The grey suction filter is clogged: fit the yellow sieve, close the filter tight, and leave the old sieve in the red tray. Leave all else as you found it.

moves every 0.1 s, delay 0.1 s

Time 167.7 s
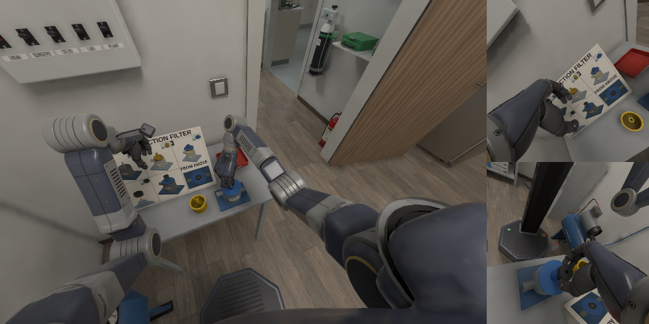C552 R486648347500600500459500409033t514521625i524569625m505569625r490543556l478542551e533606310 L421602338500600500525500403044t515483624i524424625m507424625r490460566l479461560e433616274

R500500499501542500500t501497500i500505500m500505500
R501500499500549500500t501497500i500505500m500505500r500499504l500498504
R501500499500551500500t501498500r500499503l500499503
R500500500500551500500t501500500m501502500r500498506l501498505
R500499500500550500500r500499504l501500503
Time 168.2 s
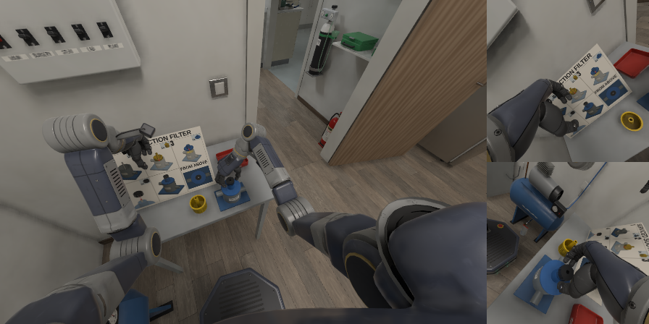C551 R486649347500600500404500471041t515518625i524574625m506574625r490541560l478540555e539622293 L421602338500600500525500403044t515483624i524424625m507424625r490460566l479461560e433616275

R500499499500550500500t500501500l500500503
R500499498501550500500r500500502l500500502
R501499499501550500500r500500502
R500499499500550500500r500500502l501500501
R499499499500551500500r500500502l501500501
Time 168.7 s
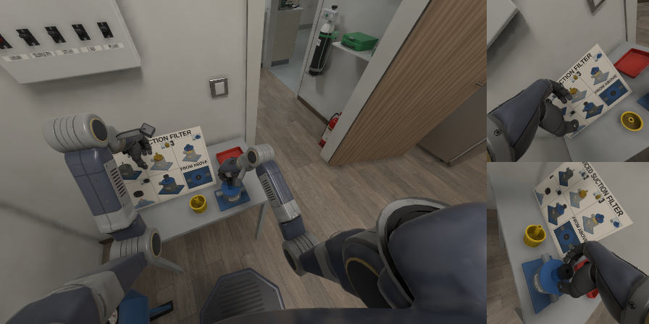C551 R486648347500600500422501563041t515519625i524574625m506575625r490541564l478540558e542630272 L421602338500600500525500403044t515483624i524424625m507424625r490460566l479461560e433616275

R499500499500551500500
R499500499500550499500l500499501
R499500499500550499500r500500501
R499500499500550499500
R500500500500551499500
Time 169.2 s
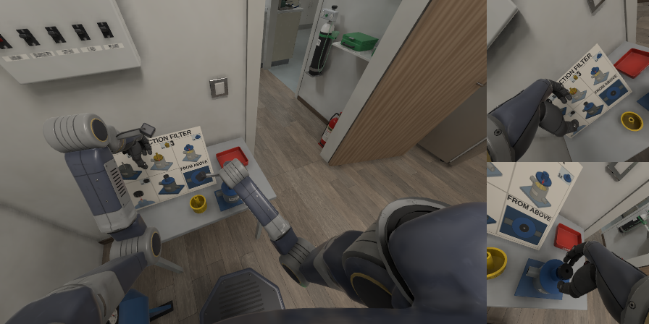C551 R486648347499600499518501598041t515519625i524574625m506575625r490540566l479539559e537629272 L421602338500600500525500403044t515483624i524424625m507424625r490460566l479461560e433616275

R500500500500551499500
R500499499500551499500
R500499498499551499500
R500499498499547499500
R500499498499529499500
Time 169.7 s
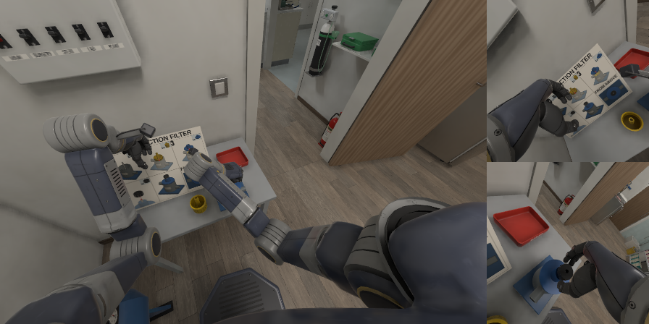C551 R486649347499600500586500551041t515519625i524574625m506575625r490540566l479539559e518621283 L421602338500600500525500403044t515483624i524424625m507424625r490460566l479461560e433616275

hold
R501499498500501500500
hold
hold
R501500500t500505500i500496500m500496500
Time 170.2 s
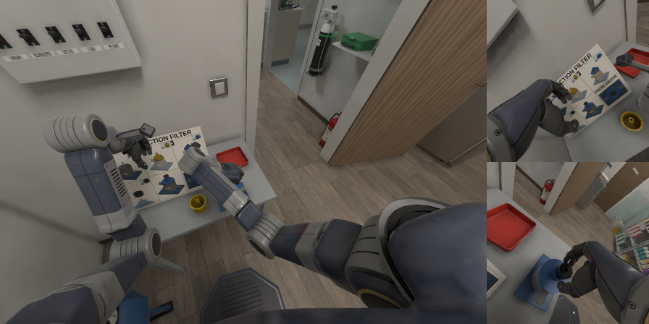C551 R486648347500600500590500543040t515519625i524574625m506575625r490540566l479539559e516619284 L421602338500600500525500403044t515483624i524424625m507424625r490460566l479461560e433616275

R502500501t500506500
Ri500496500m500496500
Rt500505500i500496500m500496500
Rt500500499i500496500m500496500
R501499499500496500500i500495500m500500501
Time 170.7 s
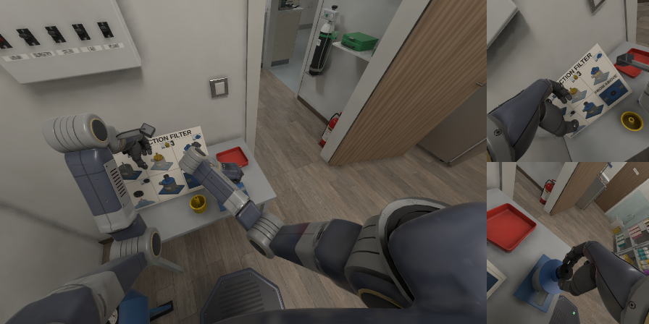C551 R486648347500600500590500544031t515523624i524569625m506569625r490540566l479539559e517619284 L421602338500600500525500403044t515483624i524424625m507424625r490460566l479461560e433616275

R501500499500478500500t500508498i499498499m500498499r500500499
R501500499500460500500t501515497i499496499m500495498r500500497l501501498
R501500499500451500500t501520495i499493498m499492497
R502500499500449501500r500500497l501500497
R502500499500450501500t500518496r500500497l500500498
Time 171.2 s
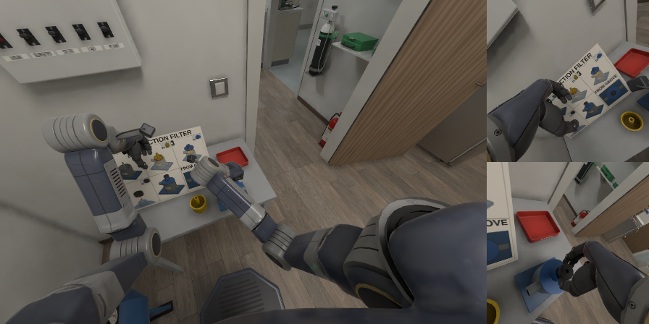C551 R486649348500600499539501592028t516525624i524569625m506569625r490540563l479540557e531627276 L421602338500600500525500403044t515483624i524424625m507424625r490460566l479461560e433616275

R502500499500450500500t500517496i499492498r500500497l500500498
R502499499500449500500r500500497l500500498
R501499499500449501500
R501499499500450501500t499516496r500501497l500501498
R501499499500450501500
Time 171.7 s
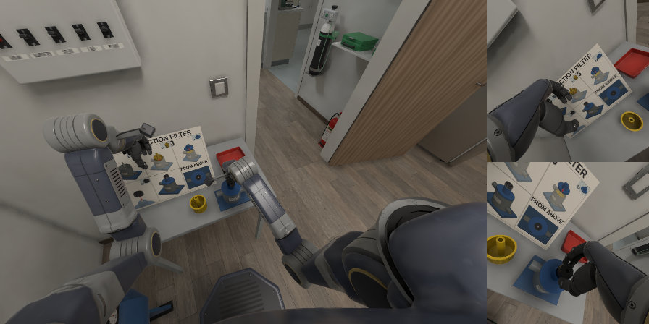C551 R486648347501600499446501584028t516526624i524569625m505569625r490541559l479540554e542630270 L421602338500600500525500403044t515483624i524424625m507424625r490460566l479461560e433616275

R501499499500449501500i499491498r500501498l500501498
R501499500500449501500
R501499500500449501500m501492497r500501498l500501498
R501499499500449501500
R500499499500449500500e491481542
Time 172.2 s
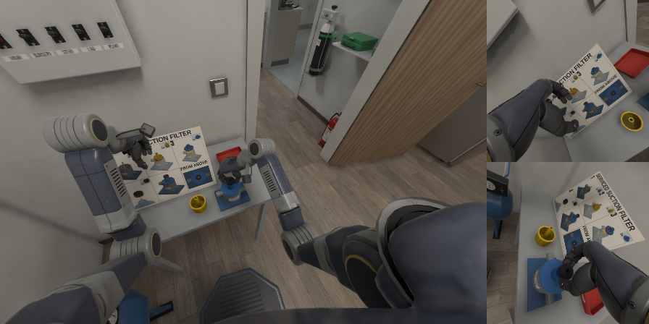C551 R486648347500600501400500503028t514525624i524568625m506569625r490542556l478541551e541626285 L421602338500600500525500403044t515483624i524424625m507424625r490460566l479461560e433616275

R500499499500449500500
R500499499499450500500
R501500499499450500500
R501500499500450500500
R501499499500453500500t503517495i499493498r499501500
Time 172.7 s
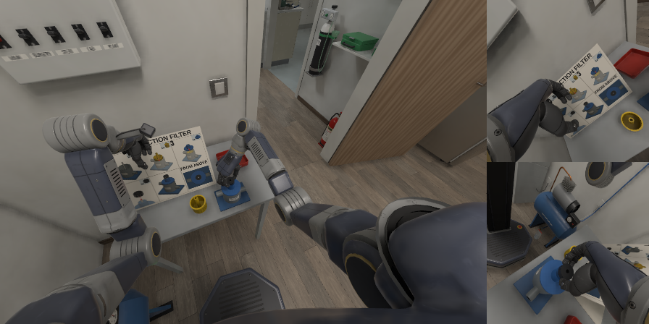C552 R486648347500600500449500414028t513525624i524568625m507569625r490542556l478542551e535611307 L421602338500600500525500403044t515483624i524424625m507424625r490460566l479461560e433616274

R501499499500471500500
hold
hold
hold
R501498499
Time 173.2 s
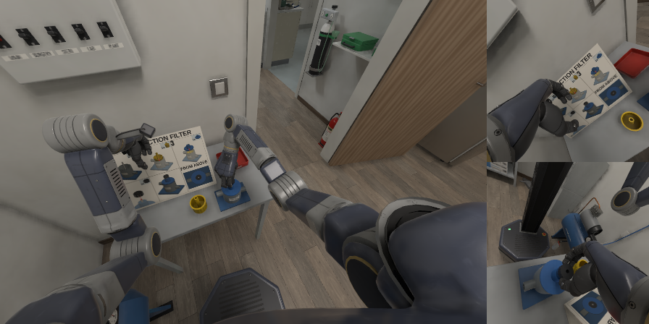C552 R486648347500600500464500407028t514525624i524568625m507569625r490543556l478542551e532606311 L421602338500600500525500403044t515483624i524424625m507424625r490460566l479461560e433616274

hold
R501497499
R501497499
hold
Rt503517496
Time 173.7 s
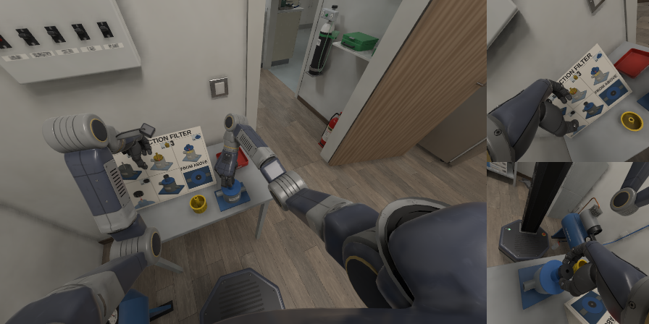C552 R486647347500600500464500407028t514525624i524568625m507569625r490543556l478542551e532606311 L421602338500600500525500403044t515483624i524424625m507424625r490460566l479461560e433616275

R501499499
hold
R501498499500501500500
R501492498500507500500e506501500
R501485498500515500500e509505498
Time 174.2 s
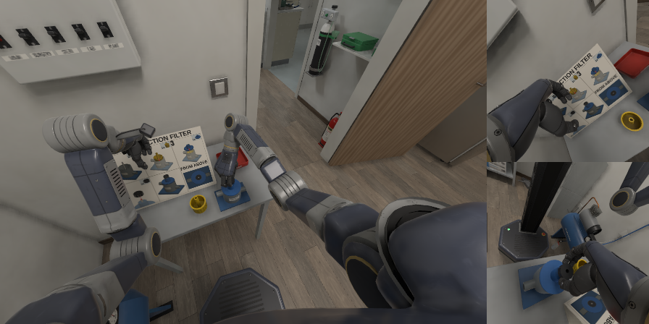C552 R486646347500600500460500408028t515525624i524568625m507569625r490543556l478542551e534606311 L421602338500600500525500403044t515483624i524424625m507424625r490460566l479461560e433616274

R502480500500518500500e510505497
R505478502500518501500e510503499
R512488509500518501500e512503499
R520503516500518500500
R524516520500518500500
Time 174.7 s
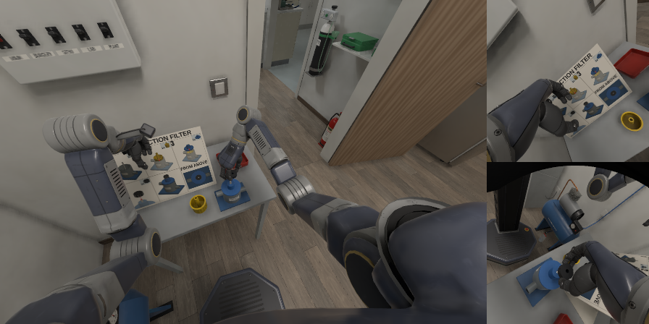C551 R491640352500600500431500428028t515525624i524568625m507569625r490543556l478542551e540610309 L421602338500600500525500403044t515483624i524424625m507424625r490460566l479461560e433616275

R526525522500518500500
R525528520500518500500
R524529518501518500500
R522529517501518500500
R520529517500518499500
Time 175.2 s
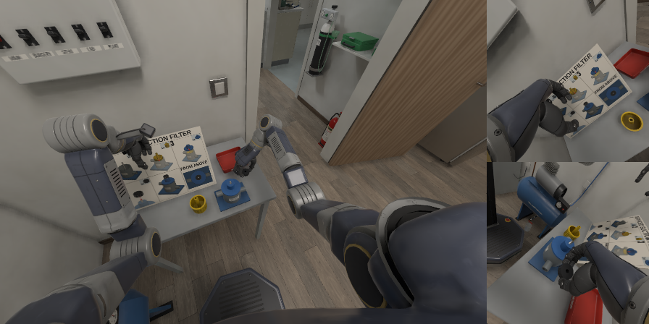C551 R506657364500600500408500460028t515526624i524568625m507569625r490543556l478542551e547613306 L421602338500600500525500403044t515483624i524424625m507424625r490460566l479461560e433616274

R518530516500518500500
R516530513501518500500
R513526509501518500500
R510521505501518500500
R506516502501517499500
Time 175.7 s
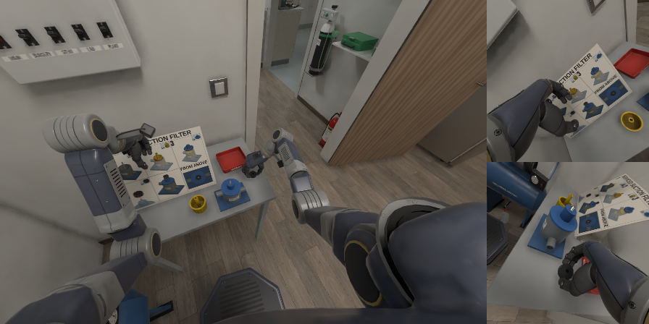C552 R513671370500600499400500490028t515526624i524568625m507569625r490543556l478542551e549617301 L421602338500600500525500403044t515483624i524424625m507424625r490460566l479461560e433616274

R503511500501516499500
R501505499501510500500
hold
hold
R500499499500500500500
hold
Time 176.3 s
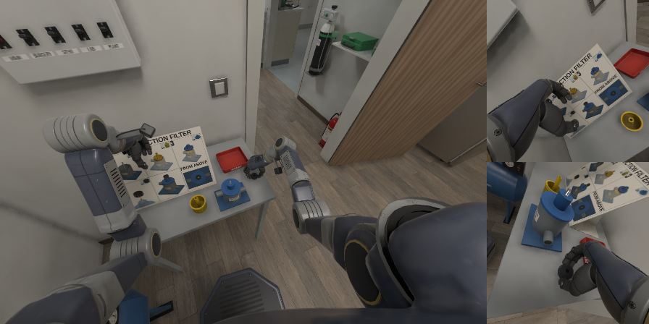C552 R514674371500600500400500506028t515526624i524568625m507569625r490543556l478542551e549620297 L421602338500600500525500403044t515483624i524424625m507424625r490460566l479461560e433616274

R500503499
R500511498
R500516498
R499515499t503516496i498492498m499491497
R499510499
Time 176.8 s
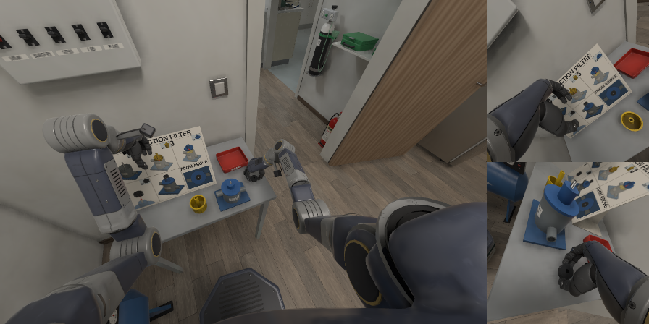C551 R514680370500600500400500506028t515525624i524568625m507569625r490543556l478542551e549620297 L421602338500600500525500403044t515483624i524424625m507424625r490460566l479461560e433616274

hold
hold
hold
hold
Rt500508498i500496499m500496499 L507504500
R500500499t499500500i500499500m500499500 L516509501
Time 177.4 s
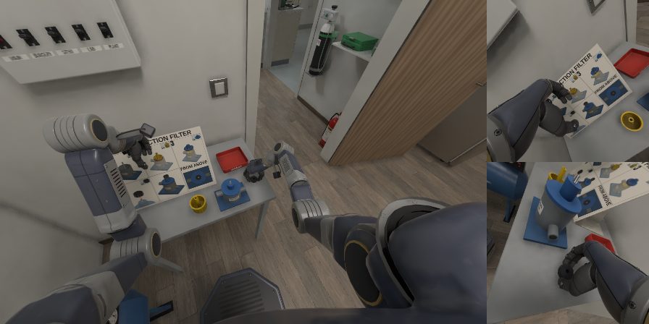C551 R513681370500600500400500506028t516525624i523568625m506569625r490543556l478542551e549620297 L421602338500600500525500403044t515483624i524424625m507424625r490460566l479461560e433617274

Rt500499500i500502500m500502500 L527514502
R500498500t500498500i500503500m500503500 L537517503
R501490500500501500500t501497500i500504500m500504500 L542520504
R501480500500502500500t500494500i500505500m500505500r500499502l500499501 L543522505
R501467497500503500500i500504500r501497503l501497503 L542523505
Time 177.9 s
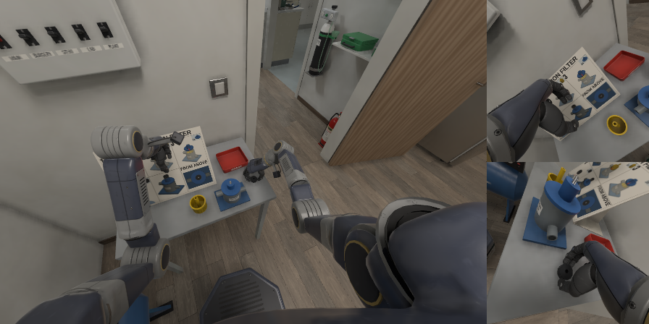C552 R513678371500600500400500507036t516521624i524572625m506573625r490543556l478542551e549620297 L439612340500600500525500403044t515483624i524424625m507424625r490460566l479461560e441622268

R503457494500503500500t499497500r500498506l501498505 L542522505
R505453492500503500500i500501500r500499504 L543521505
R505452491500504500500i500501500m500501500l500500502 L544521505
R506453490499504500500r500500502l500500502 L544522505
R506455489499503500500r500500502 L544523505
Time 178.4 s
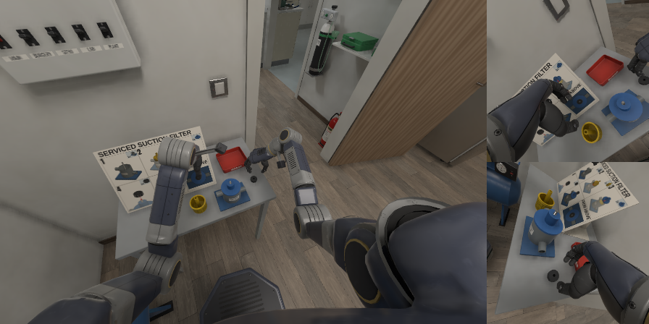C551 R516652367500600501401500514044t515517624i524576625m506576625r490540562l478539556e550622294 L466626345500600500525500403044t515483624i524424625m507424625r490460566l479461560e448624264

R504459489499503500500r500500502 L542523505
R502466490499503500500r500500502l501500502 L538522504
R501475493500503500500r500500502 L530522502
R500484496500502500500r500500502 L521521501
R499493498l500500501 L511517501
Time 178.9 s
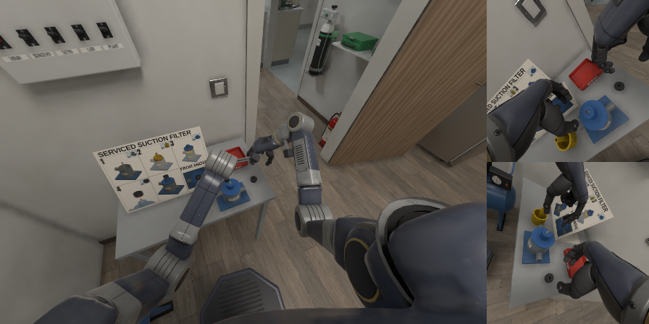C551 R517636363500600501402500520044t515517624i524576625m506576625r490540565l479539559e550621295 L484637347500600499525500403044t515483624i524424625m507424625r490460566l479461560e452624264

L505512500
R499499499 L501507499
hold
hold
hold
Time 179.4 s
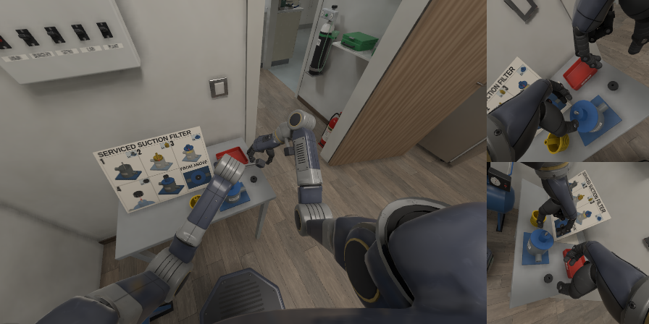C551 R517635363500600500402500520044t515517624i524576625m506576625r490540566l479539560e550621295 L486642347500600500525500403044t515483624i524424625m507424625r490460566l479461560e453624263

hold
hold
R498499498 L499498499
L498498499
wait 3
L499508498t500497500i500501500m500501500
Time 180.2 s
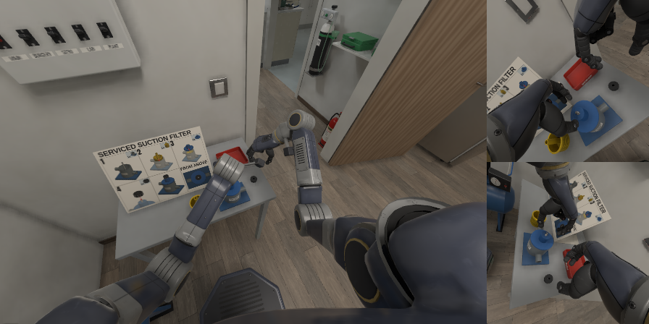C551 R517635363500600500402500520044t515517624i524576625m506576625r490540566l479539560e550621295 L486642347500600500525500403044t515483624i524424625m507424625r490460566l479461560e452624263

L497518498t500492499i500504499m499503499r500500498l500500499
R499499499 L496525499t500497500i500501500m500501500r500500499l501500500
L497527499t500493499i500504500m500504500r500500499l500500499
L498522498t500503501i500500501m500500501r500500501l500500501
L499514498
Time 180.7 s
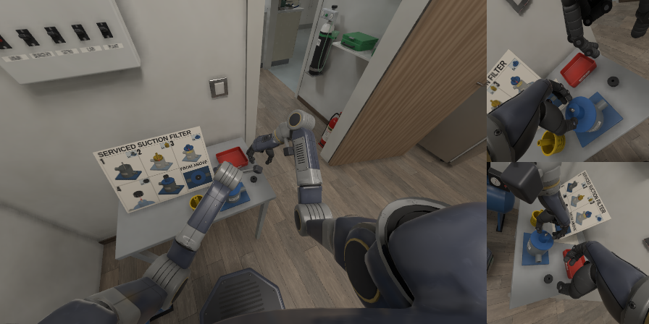C551 R517635363500600500402500520044t515517624i524576625m506576625r490540566l479539560e550621295 L485653347500600499525499403034t515476624i524427625m506427625r490460565l479461559e451626258

L500506499
Lt500502500
hold
hold
Lt500494500i500507500m500506500
hold
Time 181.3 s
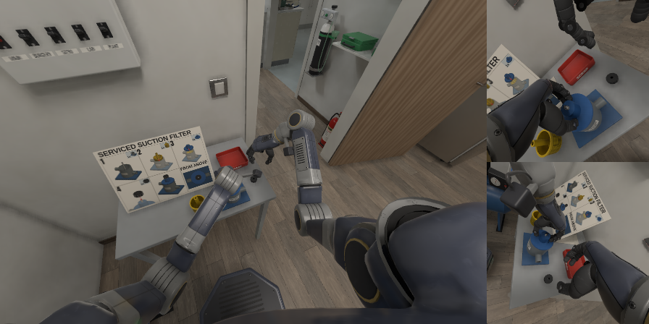C551 R517635363500600500402500520044t515517624i524576625m506576625r490540566l479539560e550621295 L485656347500600500525500403034t515478625i524430626m506429626r490460566l478461560e451627257

L499499499t500494500i500507500m500506500
Lt500499500i500502500m500506500
Li500502499m500506499
Lt500496499i500504499m500501499
Lt501490498i499507499m500502499r500500499l501500498
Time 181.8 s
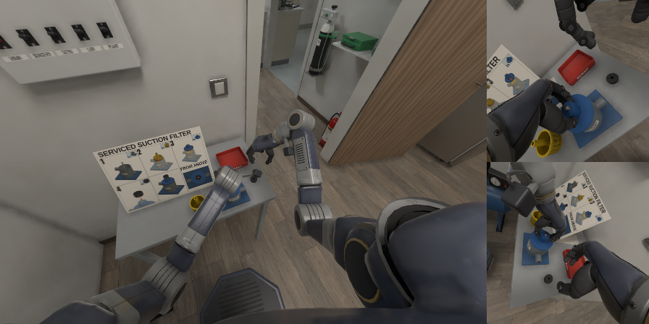C552 R517635363500600500402500520044t515517624i524576625m506576625r490540566l479539560e550621295 L485656347500600500525500403028t515477625i524433626m506434626r490460566l478461560e451627257

L499498498t501487497i499508498m500504498r500500497
L499490499i499507498l501500497
L498480499t501488497i499508498m500505498r500500497
L498470499r500500497l501500497
R499500498500501500500 L496464499t501488497r500500497
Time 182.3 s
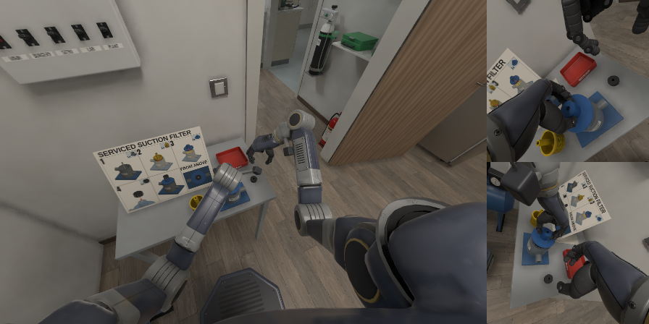C551 R517635363500600500402500520044t515517624i524576625m506576625r490540566l479539560e550621295 L484648347500600500525500403027t515475624i525433626m506434625r490460562l479461556e451626259

R495500497500508500500 L489462498r500500497l500500498
R489501495500515500500 L480463496t502487497m500505498r500500497l500500498
R481501490500518500500 L471465494t502485497i498509498m500506498l500500498
R474501486500518500500 L463467494r500499498l500499498
R469500484501518500500 L457469494t502484496i498510497
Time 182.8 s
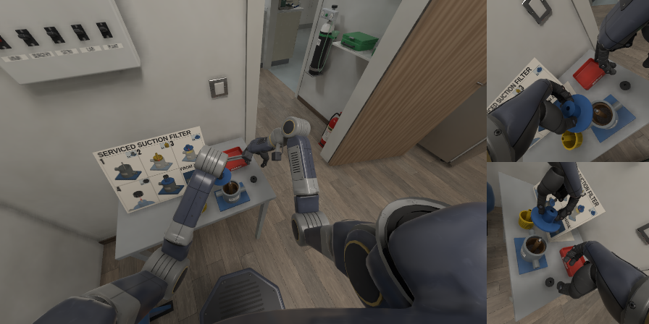C551 R509636359500600499410500544044t515517624i524576625m506576625r490540566l479539560e547625288 L472628346500600500525500403026t515475624i524433626m506434625r490460558l479461553e449624264

R466500484501518500500 L455471494l500499499
R465500482500518500500 L455472493r499499499l500499499
R466500481500518500500 L455471493
R469501483500517500500 L456471491
R474503486500517500500 L457471489r500498499l500499499
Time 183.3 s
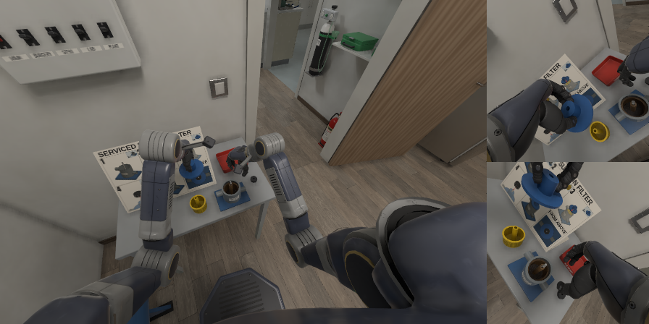C551 R490636350500600500433500574044t515517624i524576625m506576625r490540566l479539560e543628279 L445611342500600500525500403026t515475624i524434626m506434625r490459557l478459551e443621269

R481507489500518500500 L455473490
R487509492500518500500 L454477493
R493510495500518500500 L460483496
R497509498500517500500 L468490497
R499504499500510500500 L478497496
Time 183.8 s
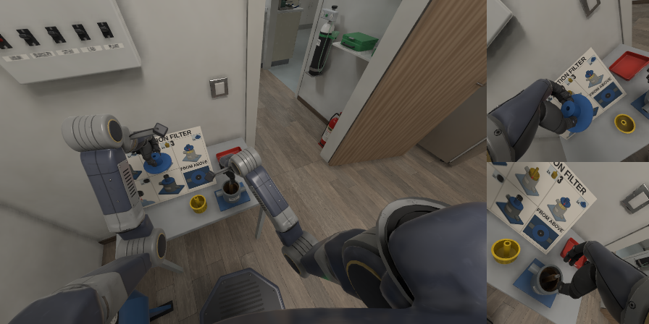C551 R485641347500600500461500592044t515517624i524576625m506576625r490540566l479539560e541629274 L423602339500600500525500403026t515475624i524434626m506434625r490457556l478458551e435616275

L486502496
L494502497
hold
hold
R501500500 Lt503485496
hold
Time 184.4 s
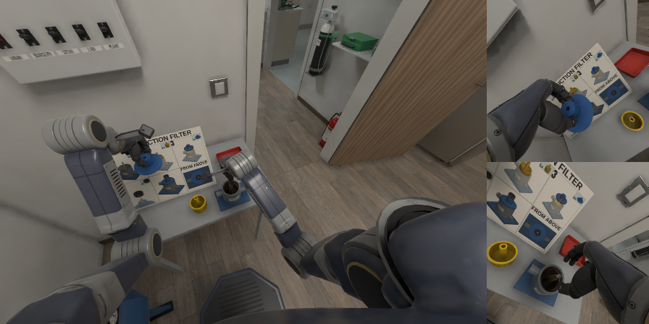C551 R484641347500600500461500592044t515517624i524576625m506576625r490540566l479539560e541629274 L420602338500600500525500403026t515475624i524434626m506434625r490457556l478458551e434616274

hold
L502500499
hold
hold
hold
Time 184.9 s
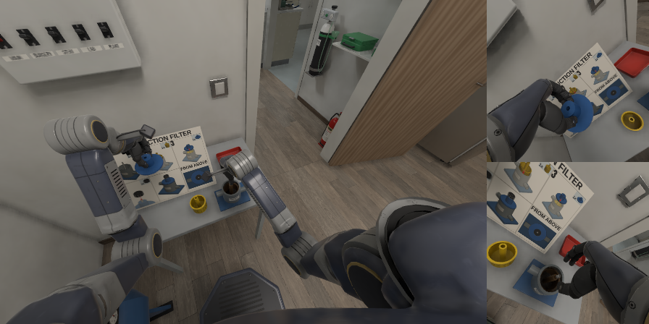C551 R484641347500600500461500592044t515517624i524576625m506576625r490540566l479539560e541629274 L421603338500600500525500403026t515475624i524434626m506434625r490457556l478458551e434616274

R501506499t500508500i500492500m500492500
R501514500t500512500i500489500m500489500
R503521500t500503500i500499500m501500500
R504526500t500507498i499498499m500498499r500500498l500500499
R504526499t500501500i500499500m500499500r500500501l501500500
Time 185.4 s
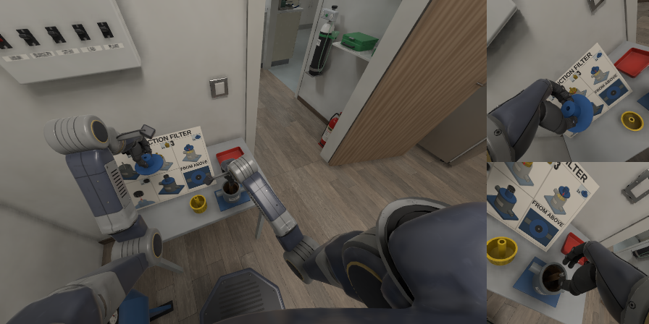C551 R485650348501600499461501592030t515526624i524570625m506571625r490540566l479539559e543630270 L421603338500600500525500403026t515475624i524434626m506434625r490457556l478458551e434616274

R502522498t500504500i500496500m500496500r500500499
R501516498t500507498i500495499m500495499r500500497l500501498
R501510499t500501500i500498500m500498500r500500501l500500501
R501505499t500501500r500500501l500500501
R501501500t500504500i500498500m500498500r500500499l500500499
